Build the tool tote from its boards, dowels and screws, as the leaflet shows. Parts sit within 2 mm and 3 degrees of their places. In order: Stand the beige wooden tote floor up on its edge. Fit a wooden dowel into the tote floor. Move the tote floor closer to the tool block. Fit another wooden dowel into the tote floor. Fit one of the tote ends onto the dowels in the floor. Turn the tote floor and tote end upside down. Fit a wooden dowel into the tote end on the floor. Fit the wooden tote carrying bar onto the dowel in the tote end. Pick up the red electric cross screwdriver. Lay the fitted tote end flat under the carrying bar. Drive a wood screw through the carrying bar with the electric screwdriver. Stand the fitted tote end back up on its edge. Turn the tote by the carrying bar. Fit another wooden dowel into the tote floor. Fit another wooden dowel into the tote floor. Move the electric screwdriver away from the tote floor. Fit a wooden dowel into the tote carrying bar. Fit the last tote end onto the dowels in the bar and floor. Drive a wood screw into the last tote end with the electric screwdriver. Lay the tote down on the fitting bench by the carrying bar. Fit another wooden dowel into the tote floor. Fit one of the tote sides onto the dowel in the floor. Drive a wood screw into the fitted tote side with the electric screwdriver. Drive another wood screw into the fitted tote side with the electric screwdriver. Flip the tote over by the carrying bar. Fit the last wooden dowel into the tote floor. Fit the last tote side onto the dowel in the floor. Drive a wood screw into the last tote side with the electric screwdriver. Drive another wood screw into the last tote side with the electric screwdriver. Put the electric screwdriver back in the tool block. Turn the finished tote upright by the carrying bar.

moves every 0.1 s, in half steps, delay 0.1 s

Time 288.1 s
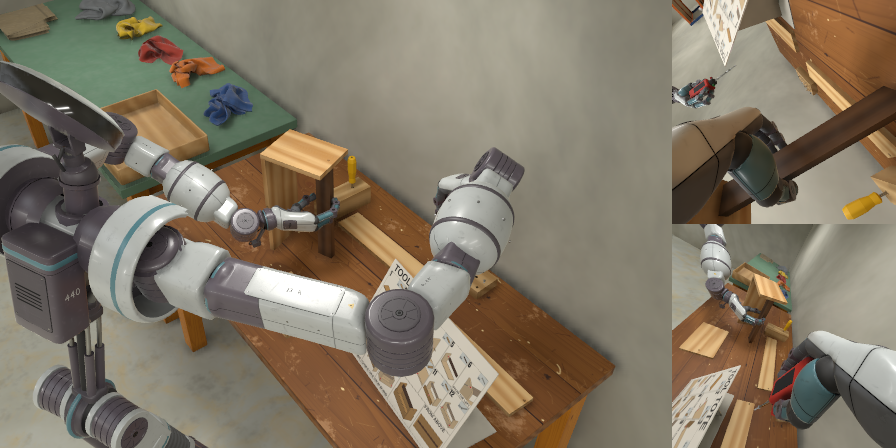C541 R568763558500600501464500593035t518530653i532584654m505587655e527722438 L487817641553500585415500553053t521476653i530402655m506402654e341762646

Lt500497500
Lt500497500
hold
Lt500497500
Rt507546482m501482494
Lt500497500
Lt500493498i500506499m500503499
Lt502475493i500519497m500510498
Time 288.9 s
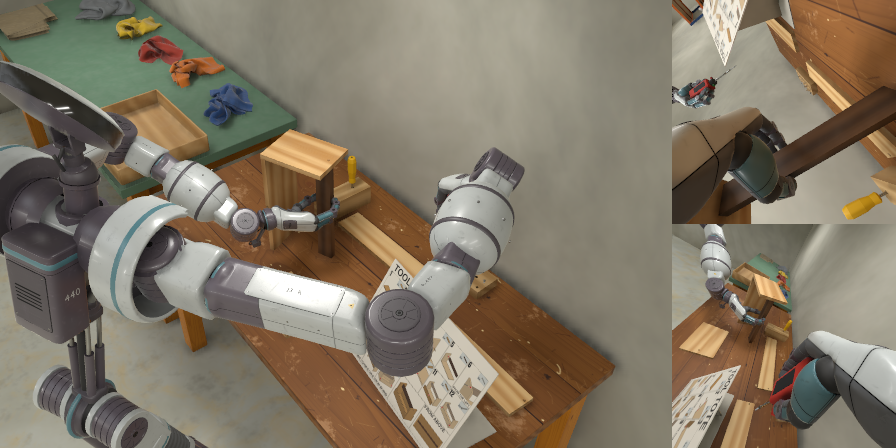C541 R568763558500600501464500593035t518530653i529585654m505587654e527722438 L488817641553500585415500553045t522469653i530404654m506403654e341762646

Rt508546481 Lt504458484i499530493m500516496
Lt505455482i499533492m500517496
Lt505454481m501518496
Lt506454481i500533492
hold
Li500533491m500517495
hold
L500500500
L500502500
hold
L500504500
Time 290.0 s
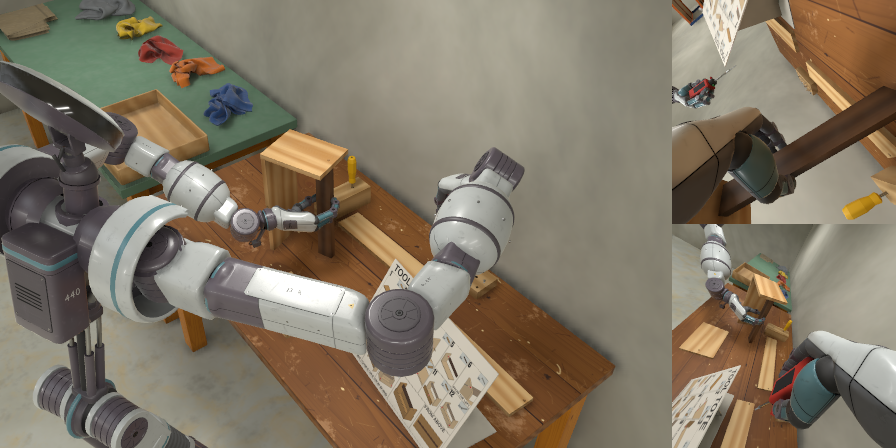C541 R568763558500600501464500593035t519530653i529585654m505586654e527722438 L488818641553500585415500553043t521468653i530405655m506405654e341762646

hold
L500504500
hold
Rt508547481
hold
R494494506500498500500
R483488518500494500500
R467478538500490500500
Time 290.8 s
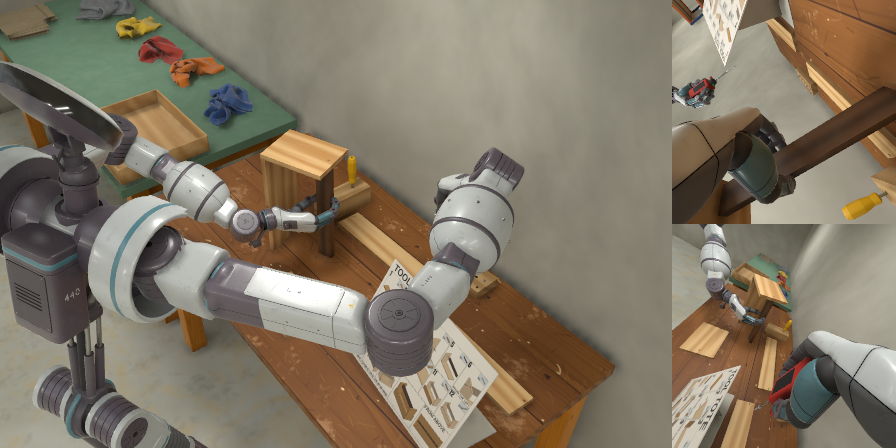C541 R567763558500600501464500593035t521530653i529585654m505586654e527722438 L488818641553500585415500553043t521469653i530405654m505405654e341763646

R452468554499488498500
R439460568499484498500
R433458574499482498500
R428458577500482500500e517474560
R428456577500482500500e516470566
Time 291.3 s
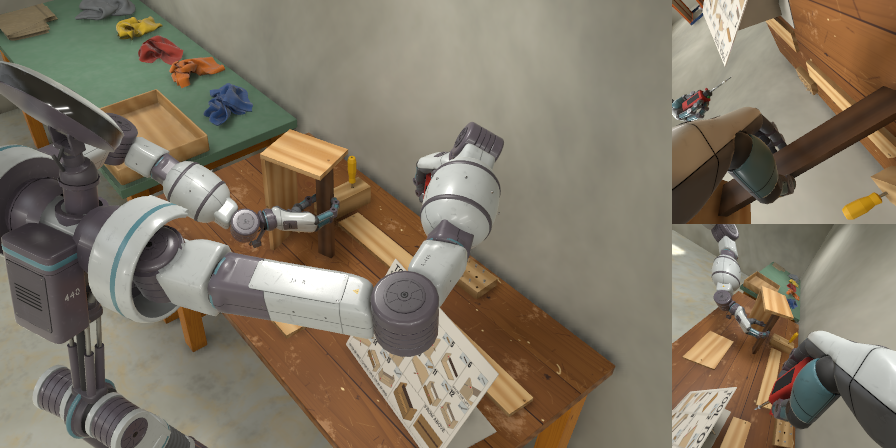C541 R555755572501600500453501588035t521530653i529585654m505586654e531719448 L488818641553500585415500553043t521469653i530405654m505405654e341763646

R430454576500482500500e515468571
R430456576500480500500
R428458577500480500500
R428458577499482498500
R430456576499482498500e504466581
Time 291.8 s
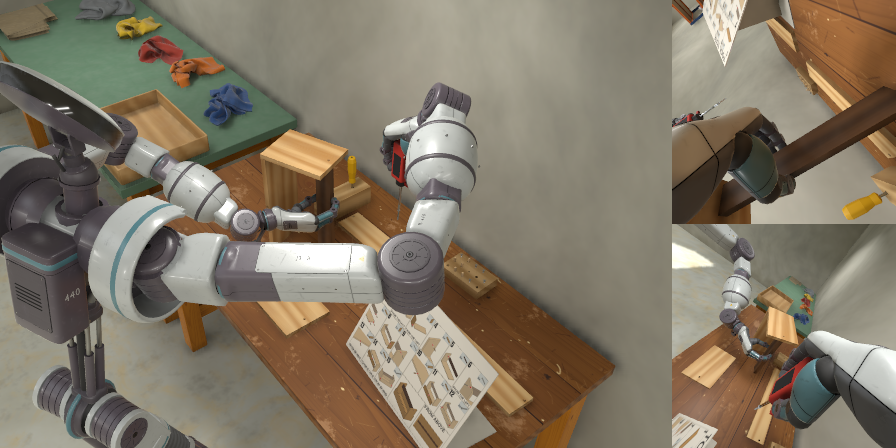C541 R536745591502600500439501579035t521530653i529585654m505586654e534712466 L488818641553500585415500553043t521469653i530405654m505405654e341763646

R431458577500482500500
R431456577500482500500
R428458577500480500500
R430456576500480500500e489464590
R430456576500482500500
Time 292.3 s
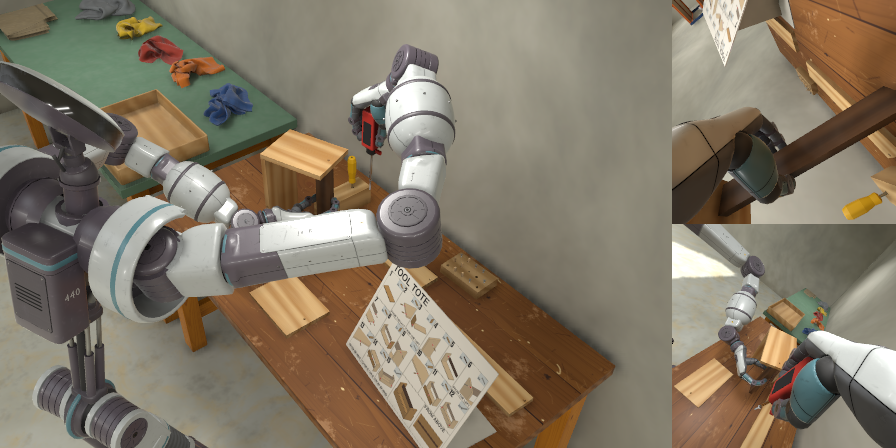C541 R518734610503600499426503568035t521530653i529585654m505586654e534704488 L488818641553500585415500553043t521469653i530405654m505405654e341763646

R430456576501482497500
R427460575499482498500
R432460572499482498500e473470591
R441464564500484500500e472470579
R452476552502488499500e476478563
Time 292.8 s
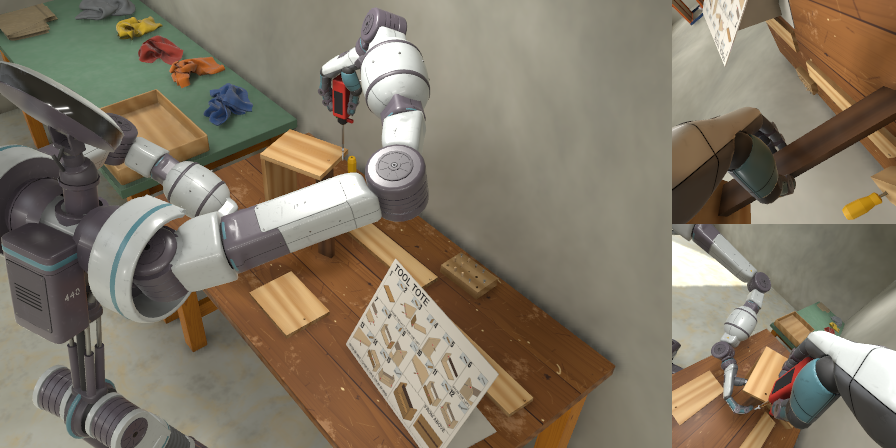C541 R500724629504600498416504554035t521530653i529585654m505586654e529697512 L488818641553500585415500553043t521469653i530405654m505405654e341763646

R465494539502492499500e483494548 L500504500
R477510524502494499500e491500530
R489532512500496500500e499510513
R498538504e504514500
R501538502e506516494
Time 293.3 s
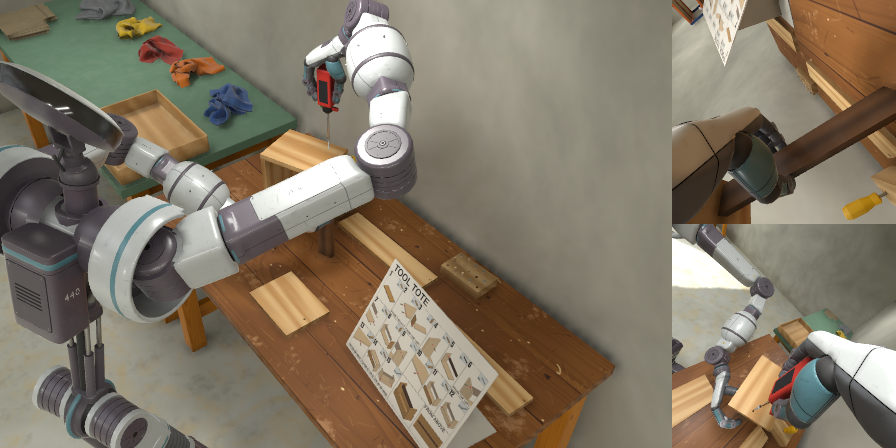C541 R491724638504600499412504548035t521530653i529585654m505586654e525695523 L488818641553500585415500553043t521468653i530405654m505405654e341763646

R502524499
R500508500
R500502500
hold
hold
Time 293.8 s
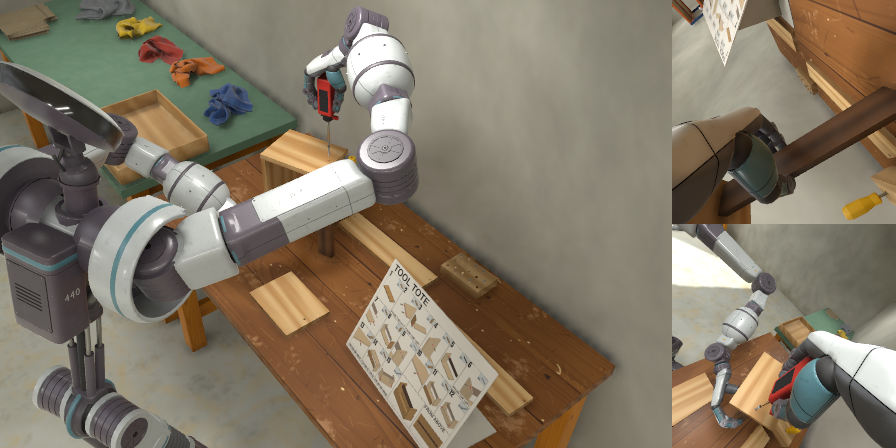C541 R492729638504600499412504548035t521530653i529585654m505586654e526697522 L488818641553500585415500553043t521468653i530405654m505405654e341763646

R500498500 Lt508454480
R499502503
R497506507
R498512511
R498514511
R499514510
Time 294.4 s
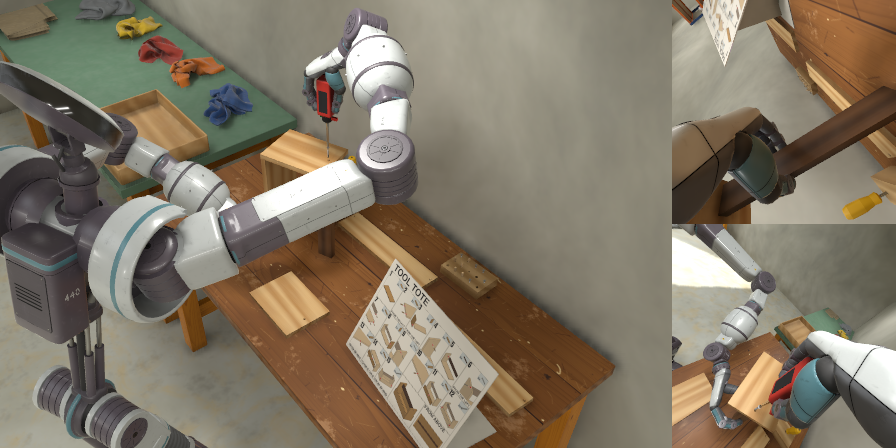C541 R491731640504600499412504548035t521530653i529585654m505586654e526698523 L488818641553500585415500553043t521468653i530405654m505405654e341763646

R499512506
R501512502
R500512500
R500512500
R500512500
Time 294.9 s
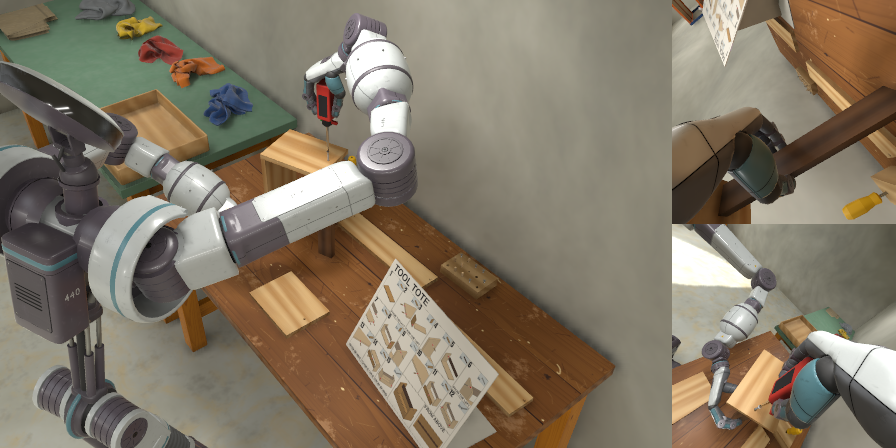C541 R491735641504600499412504548035t521530653i529585654m505586654e526700524 L488818641553500585415500553043t521468653i530405654m505405654e341763646

R501510502
hold
hold
hold
hold
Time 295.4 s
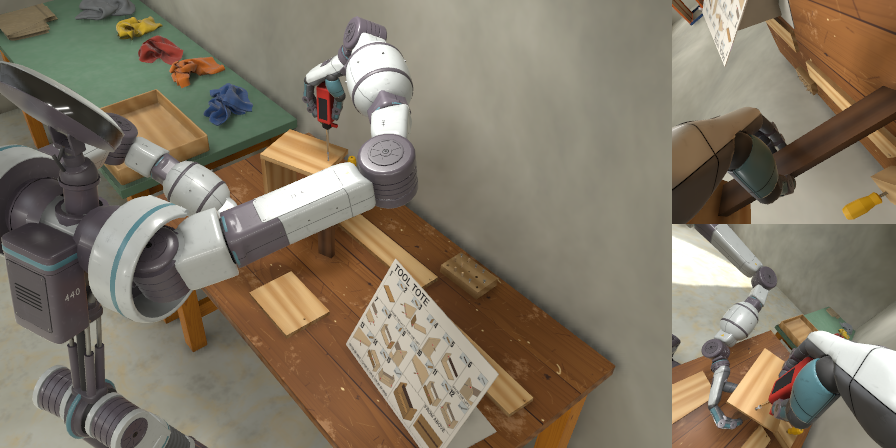C541 R491737641504600499412504548035t521530653i529585654m505586654e526701524 L488818641553500585415500553043t521468653i530405654m505405654e341763646

R500502500
R500506500
R500510500
R502510499e501498497
R502510499
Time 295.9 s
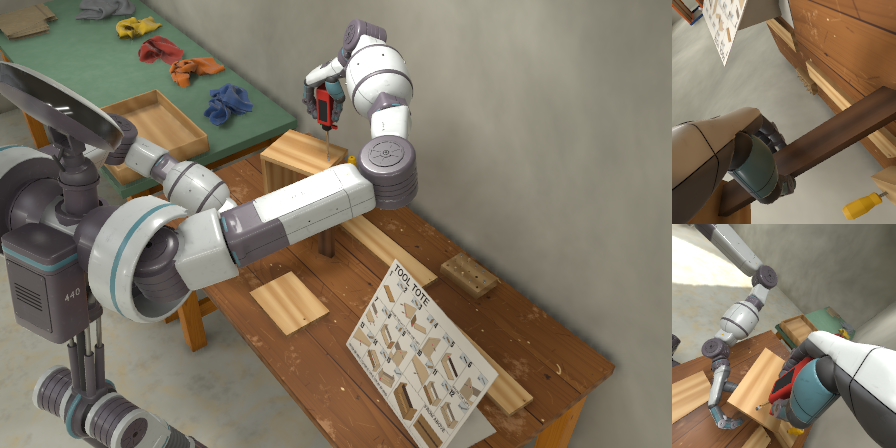C541 R491738641504600499412504548035t521530653i529585654m505586654e526701524 L488818641553500585415500553043t521468653i530405654m505405654e341763646

R500512500
hold
hold
hold
hold
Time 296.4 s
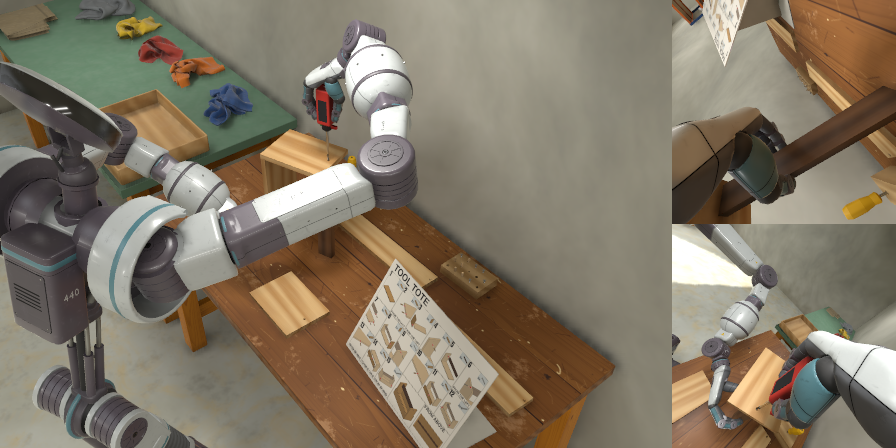C541 R491739641505600499412504548035t521530653i529585654m505586654e526701524 L488818641553500585415500553043t521468653i530405654m505405654e341762646

hold
hold
R504514502
R503518501
R503520501
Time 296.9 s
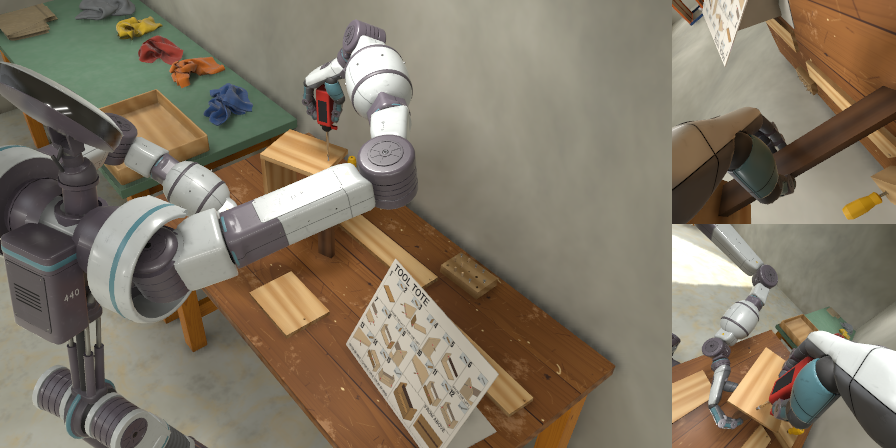C541 R491739641505600499412504548035t520530653i529585654m505586654e526701524 L488818641553500585415500553043t521468653i530405654m505405654e341762646

hold
R504520502
R504522502
hold
hold
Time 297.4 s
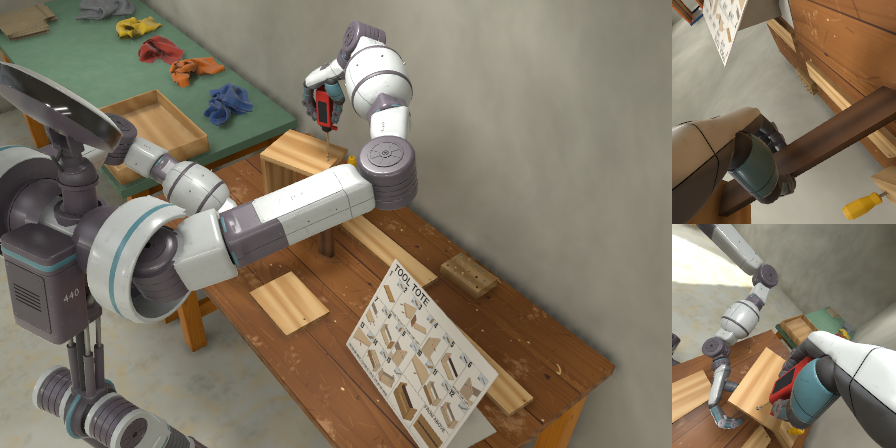C541 R491739641505600499412504547035t520530653i529585654m505586654e527701524 L488818641553500585415500553043t521468653i530405654m505405654e341762646

R504522502
hold
hold
R502522503
hold
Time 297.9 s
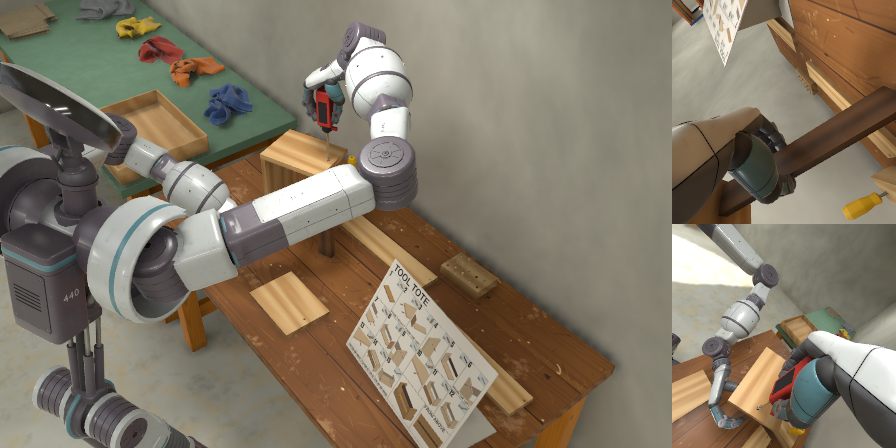C541 R491740641505600499412504547035t520530653i529585654m505586654e527702524 L488818641553500585415500553043t521468653i530405654m505405654e341762646

R504522502
R504522502
hold
R504522502
R504522502
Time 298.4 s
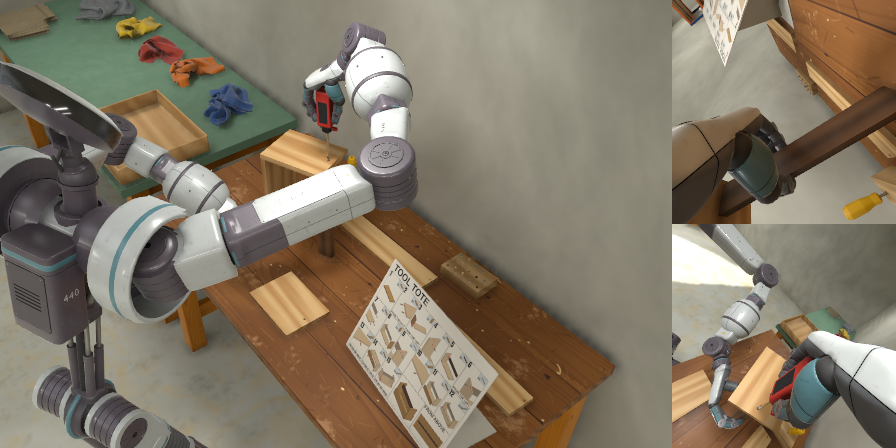C541 R491740641505600499412504547035t519530653i529585654m505586654e527702524 L488818641553500585415500553043t521468653i530405654m505405654e341762646

R504524502
hold
hold
hold
R504524502
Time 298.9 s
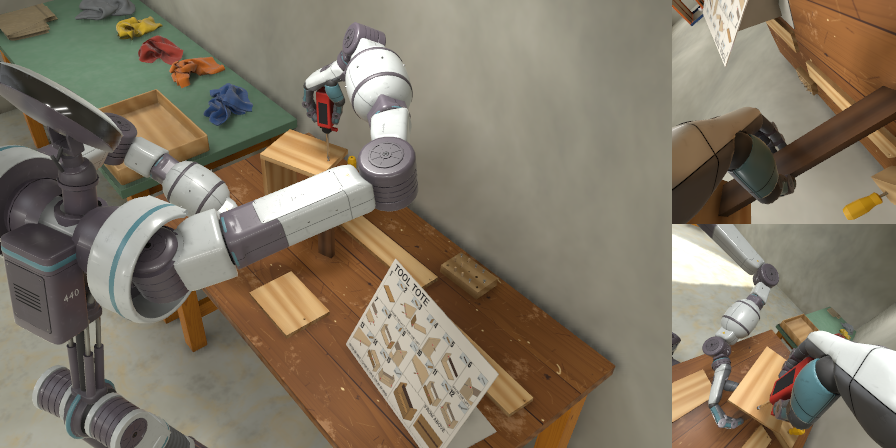C541 R491741641505600500412504547035t519530653i530585654m505586654e527702524 L488818641553500585415500553043t521468653i530405654m505405654e341762646

hold
R504524502
hold
R504524502
hold
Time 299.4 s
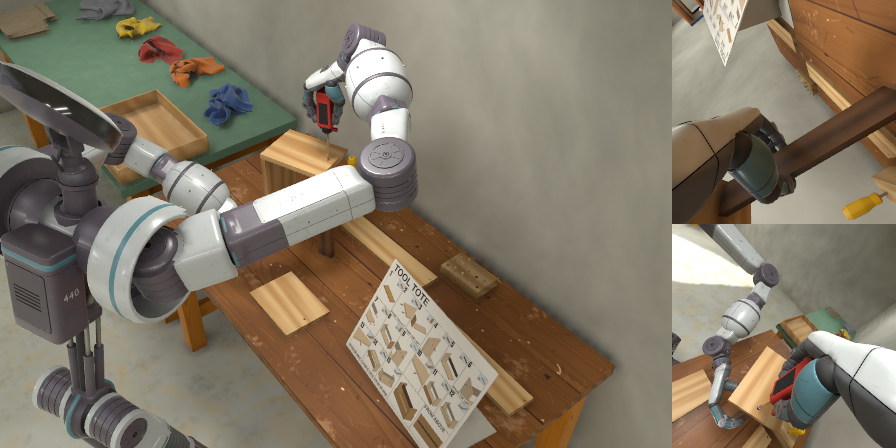C541 R491741641505600500412504547035t518530653i530584654m505587654e527702524 L488818641553500585415500553043t521468653i530405654m505405654e341762646

R504524502
hold
R502524503
R502526503
hold
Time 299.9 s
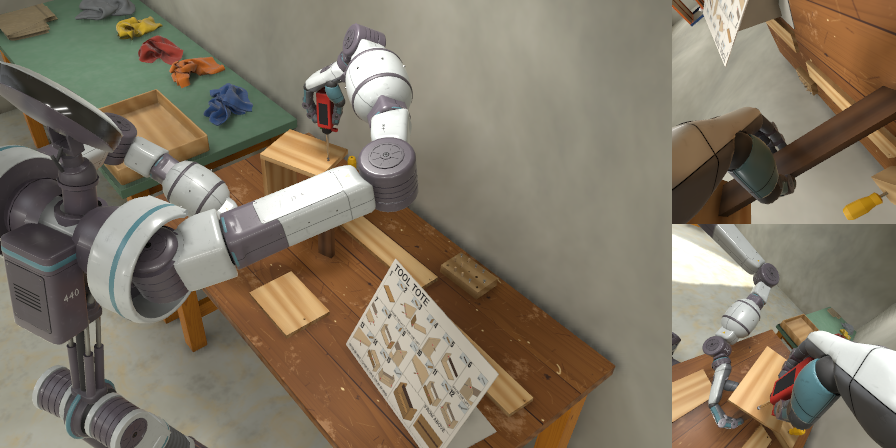C541 R491741641505600500412504547035t517530652i530584654m505587654e527703524 L488818641553500585415500553043t522468653i530405654m505405654e341762646

R504524502
hold
R504524502
R504526502
hold
